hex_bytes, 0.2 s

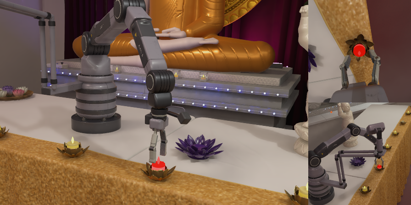R 19 326 871, 0 100 0, -45 0 -89, 52. Camera 396, 1 21 98, 100 -3 0

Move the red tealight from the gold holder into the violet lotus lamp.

80F8038718008008006F5
